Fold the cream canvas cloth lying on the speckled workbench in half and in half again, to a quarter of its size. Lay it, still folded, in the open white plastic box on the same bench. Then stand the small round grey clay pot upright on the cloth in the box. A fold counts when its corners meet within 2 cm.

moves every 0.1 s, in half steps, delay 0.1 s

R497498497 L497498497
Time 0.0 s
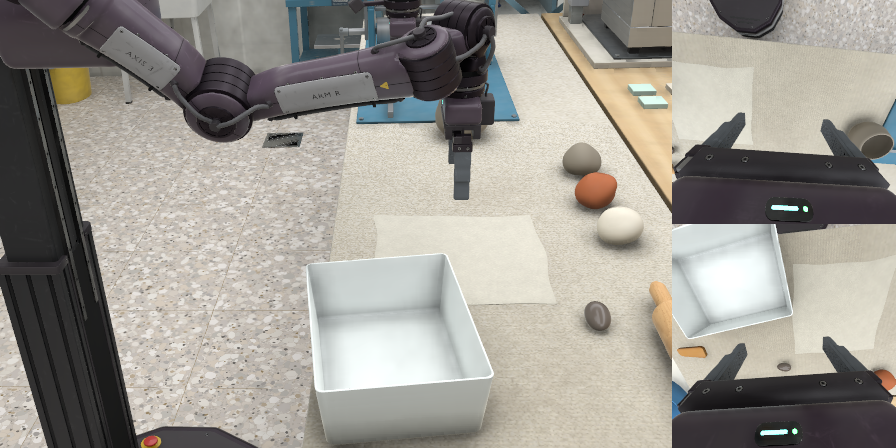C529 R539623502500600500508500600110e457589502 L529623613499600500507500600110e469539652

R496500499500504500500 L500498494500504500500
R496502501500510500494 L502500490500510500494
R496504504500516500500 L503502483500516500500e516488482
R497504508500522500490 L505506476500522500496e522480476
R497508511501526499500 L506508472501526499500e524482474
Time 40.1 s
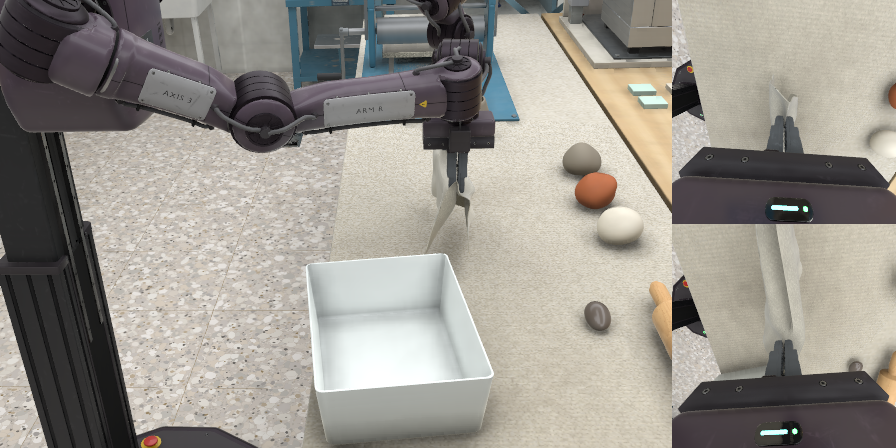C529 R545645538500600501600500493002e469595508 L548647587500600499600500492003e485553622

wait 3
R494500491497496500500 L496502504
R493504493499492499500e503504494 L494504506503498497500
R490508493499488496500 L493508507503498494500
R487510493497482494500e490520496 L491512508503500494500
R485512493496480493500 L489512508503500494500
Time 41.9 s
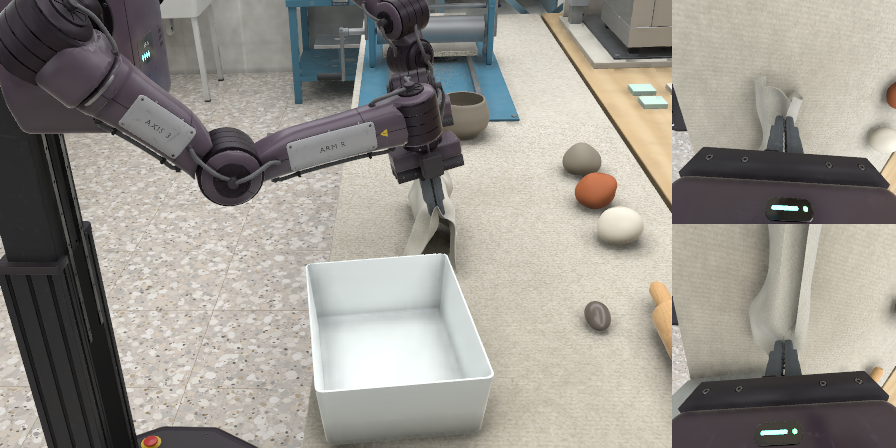C529 R536657539520598499597480517002e455615503 L540658588520598497598480492002e479557638

R475526494499500484500e470532443 L473526507503498483500
R473526495499500484500 L472526505502500484500
R470526495499500484500e474520439 L473524507502500484500
R472524494499502484500 L473520507502498484500
R472524494499504484500e478510437 L473520507500498483500
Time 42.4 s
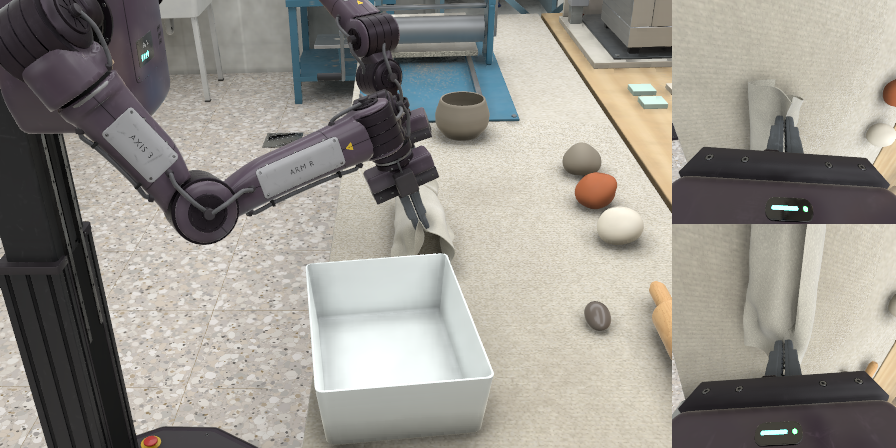C529 R530663539535594498593466517002e446624489 L534665589534594496594466493002e475559645

R472524494502506484500 L473520507502498482500
R472524494502506484500e487500438 L472522505503500483500
R473522493502506484500 L472524505502500484500e486528517
R472522494502508484500e497488445 L473522507502498484500e478534521
R470520495500508483500 L474518508502498484500
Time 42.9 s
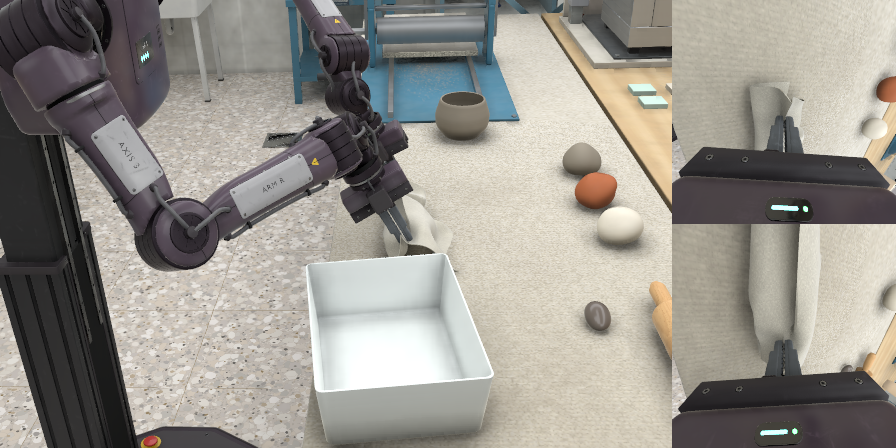C529 R523669540548588498587453512002e441627474 L526670589548588496588452493002e470564650

R470518495500508483500e511466451 L474516508500498483500e479524518
R469520494502508484500 L470520507500500483500e473534521
R468516495503508483500 L470516507502500482500e471534519
R469516494503508483500e524468471 L470514507502498482500e474530517
R470516492503508483500 L469512505500498483500e477528514
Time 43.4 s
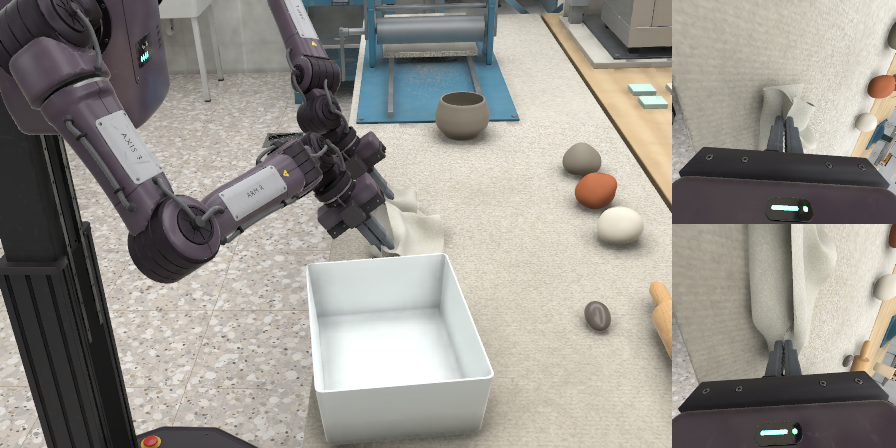C529 R516674541560580496580440505002e444619461 L520675590560580495579440494002e463572657

R468516495503508486500e523478492 L469512505500498486500e477526511
R469512494503508489500 L469510508502500490500e480524508
R470512495503506492500 L473506509502500490500
R476508495503506494500e513494504 L476506510502498493500e490516504
R480506494503506497500 L481504510
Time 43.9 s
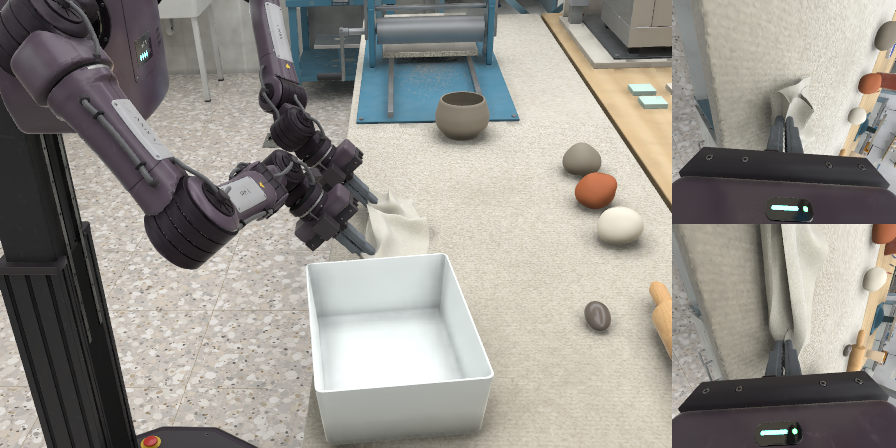C529 R508676541569572495572430498002e451612459 L512677590569572494572431495003e458578660

R483506491 L486502508503498497500e490512504
Re497502503 L493500507
R494504491 L496502507
hold
R497504491499502499500
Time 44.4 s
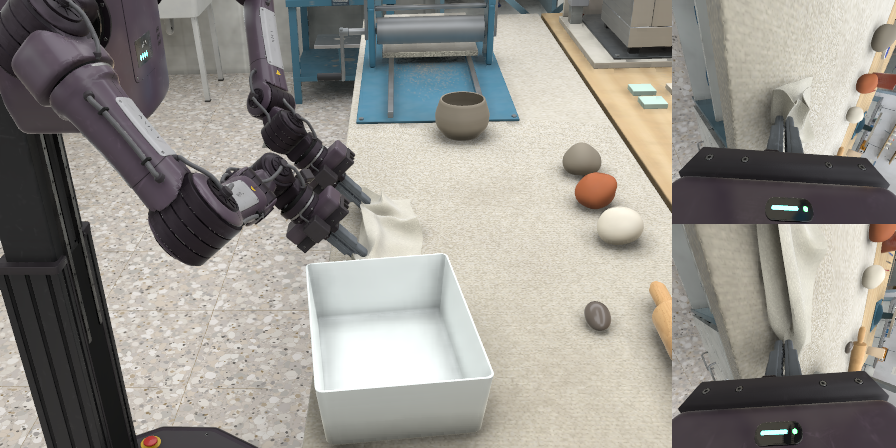C529 R505677541570571495571430495002e452612460 L509677591570571494571430495003e456579660

hold
hold
hold
R496500490500502500514 L497496506503498500515
R496498490500502500516e493508498 L496494504503498500516e489506505
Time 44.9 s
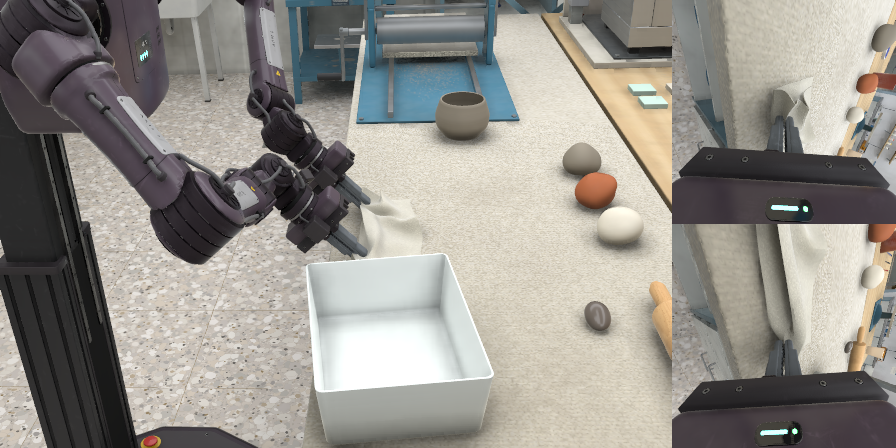C529 R505677541571571495571429495002e452612460 L509677591570571494571430495003e456579660

R494498491 L496494504
R493496496500502500520 L494494503501498499513e490508504
R493494498e496506504 L496492499
R494496500500500500512 L493494498
R489492500 L490490498
